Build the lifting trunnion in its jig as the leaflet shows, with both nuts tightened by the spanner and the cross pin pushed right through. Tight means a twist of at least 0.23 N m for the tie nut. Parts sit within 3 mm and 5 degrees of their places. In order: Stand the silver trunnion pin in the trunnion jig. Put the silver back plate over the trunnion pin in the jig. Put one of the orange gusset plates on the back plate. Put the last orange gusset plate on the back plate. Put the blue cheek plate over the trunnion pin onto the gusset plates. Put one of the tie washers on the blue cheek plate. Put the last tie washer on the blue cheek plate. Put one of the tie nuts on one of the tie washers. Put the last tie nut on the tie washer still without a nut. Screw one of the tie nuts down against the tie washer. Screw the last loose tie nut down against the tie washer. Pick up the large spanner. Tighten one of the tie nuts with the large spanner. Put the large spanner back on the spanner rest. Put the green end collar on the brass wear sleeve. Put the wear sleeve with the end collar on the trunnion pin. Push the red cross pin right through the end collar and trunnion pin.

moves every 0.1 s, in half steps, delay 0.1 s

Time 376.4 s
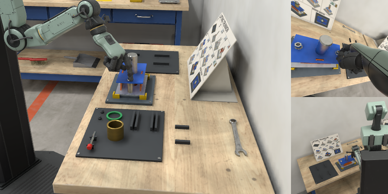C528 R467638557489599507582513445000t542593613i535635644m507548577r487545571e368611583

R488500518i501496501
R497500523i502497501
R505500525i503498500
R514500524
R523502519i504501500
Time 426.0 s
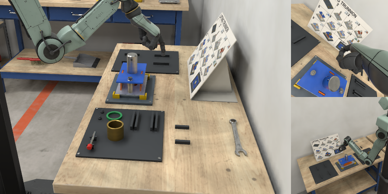C528 R504624570487599501599513496000t542593613i537632645m507548577r487545571e413607540

R561526418498512499500
R559524424500512497500
R560526420500510497500
R562528414498510499500
R567526415498512499500
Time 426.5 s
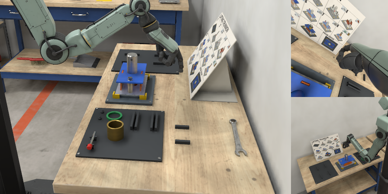C528 R521632548486599503598514486000t542593613i537632645m507548577r487545571e421605535

R568526416500512497500
R564528418498512496500
R560532420497512497500
R559532419498510499500
R560530414500510497500
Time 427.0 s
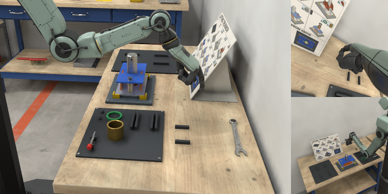C528 R538640525486599504596514475000t542593613i537632645m507548577r487545571e434600528

R559526412498512496500
R558524413498512496500
R558524416498512499500
R557528417498510499500
R554526428498510496500
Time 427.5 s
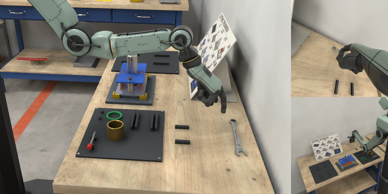C528 R555648501487599505593515465000t542593613i537632645m507548577r487545571e449589519

R549522440498510496500
R542516452498508496500
R532516461
R519512477498502499500
R509504492498502499500
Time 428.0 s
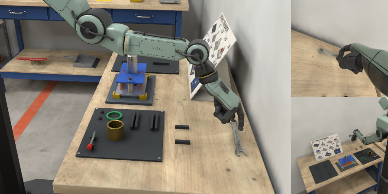C528 R564653488488599506591514460000t542593613i537632645m507548577r487545571e461576512

hold
hold
hold
hold
R506498492
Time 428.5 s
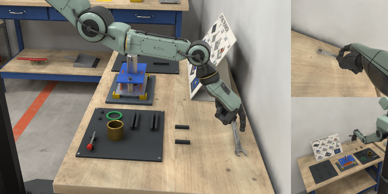C528 R565653488488599506590513459000t542593613i537632645m507548577r487545571e461576512

R510496485
R512502482
R511510483
R506506489
hold
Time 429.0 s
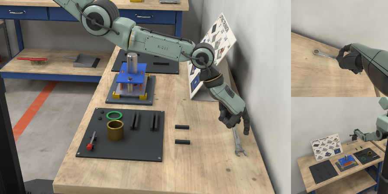C528 R567654484488599506590513459000t542593613i537632645m507548577r487545571e466570510

hold
hold
R500502500
R500506500
R497508500
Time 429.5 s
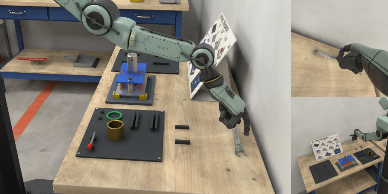C528 R567655484488599506590513459000t542593613i537632645m507548577r487545571e466570510

R497510500498500499500
R497510500
R499510502
R499510502
R499512502
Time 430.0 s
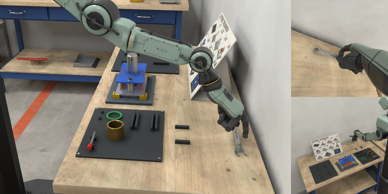C528 R567658484489599505591512459000t542593613i537632645m507548577r487545571e466570510

R499512502
R500510500
R500510500
R500508500
hold
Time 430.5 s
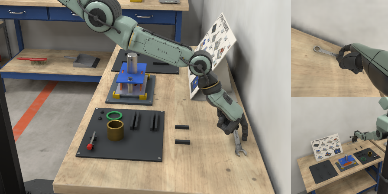C528 R567660485489599505591512459000t542593613i537632645m507548577r487545571e468567509

R500500500
hold
hold
Ri501500500
R497500500
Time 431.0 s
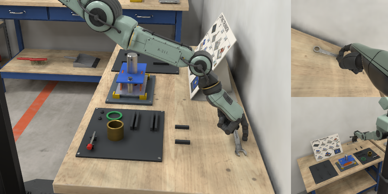C528 R567660485489599505591512459000t542593613i537632645m507548577r487545571e468567509

hold
R494500501
R484498500
R474498500
R470500502i499500500
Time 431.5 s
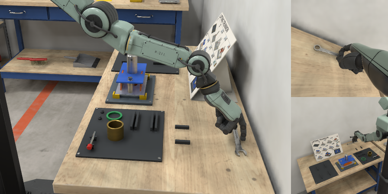C528 R564660485489599505591512459000t542593613i538632645m507548577r487545571e462575510

R468500505
R468502505
R468502505i500499501
R468500505
R476494504i500498501
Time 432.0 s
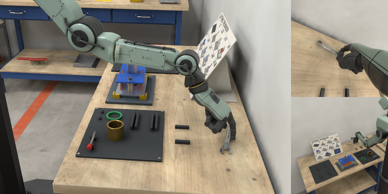C528 R555660486490599505591511459000t542593613i537633645m507548577r487545571e450587513

R487484503i500499500
R499476502i500499500
R504476501
R507482501
R504490501
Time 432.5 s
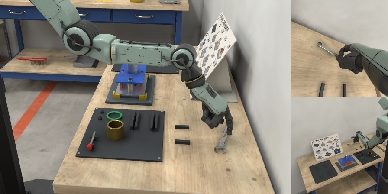C528 R554655486489599505591512459000t542593613i537631645m507548577r487545571e449588513

hold
hold
Ri500501500
R500494500
R500484500
R497476500
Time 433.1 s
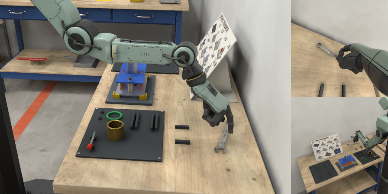C528 R554652486489599505591512459000t542593613i537632645m507548577r487545571e449588513

R499474502
R500480500
R500490500
R500498500
hold
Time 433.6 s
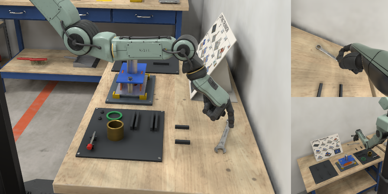C528 R554648486489599505591512459000t542593613i537632645m507548577r487545571e449588513

hold
R500504500
R500518500e500516500
R500532500e500534500
R500536500e500540500
R500526500e500530500
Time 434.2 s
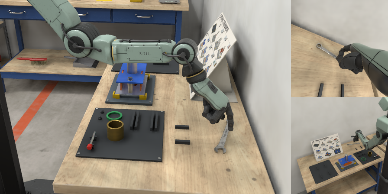C528 R554653486489599505590512459000t542593613i537632645m507548577r487545571e449594513

R500512500e500514500
hold
hold
hold
hold
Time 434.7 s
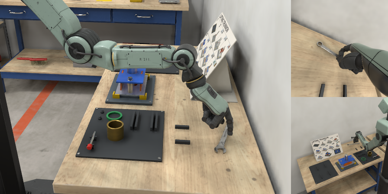C528 R554656486489599505591512459000t542593613i537632645m507548577r487545571e449595513

R499494502
R499490502
R499492502
hold
hold
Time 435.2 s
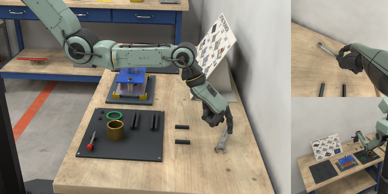C528 R554654486489599505591512459000t542593613i537632645m507548577r487545571e449596514

hold
Rt500498503i499499500
Rt498482518i494498501m500501502
Rt492445536i490496502m500502506r500501503
Rt486415532i486495503m501502509r500502505
Rt484424516i489495502r500501506
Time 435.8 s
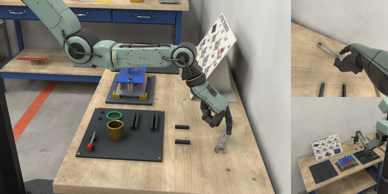C528 R554654486489599505591512459029t534541649i526629647m507550583r487546574e449596514

Rt486447498m500502506r500502505
Rt491474495m500502504r500502504
hold
hold
R511498496498500496500t500507501i500497501
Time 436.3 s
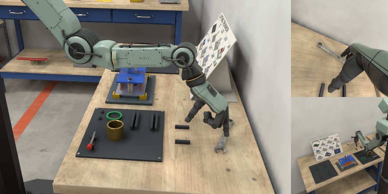C528 R554654486489599505591512459083t519487647i520625648m508552590r487549580e449596514

R526496493496498492500t500511501i500493501
R541500487494496488500t500512501i500491502
R554506482493496484500t500511500i500490500
R551514482493496484500t500510500i500490500
R543520486494498485500t500510499i500490500
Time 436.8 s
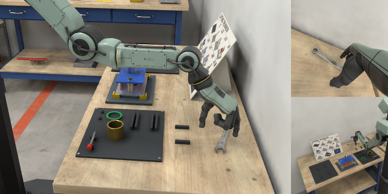C528 R566656483500600500592500462058t520505649i520611650m508552590r487549580e454591512

R525526492496498489500t500509494i500491499
R510526498t501511487i500490493
R501518498t501509485i500490488
Rt501506487i501491484
R500500500t501506492i502492488
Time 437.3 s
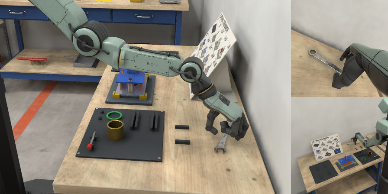C528 R569661482505600498593495463033t521521632i520593637m508552590r487549580e456588511

Rt501508496i502491493
Rt501508499i502491498
Rt500503501i500499499
Rt500498499i500499499m500500498r500500499
Rt500498499i500498500m500501500r500499500
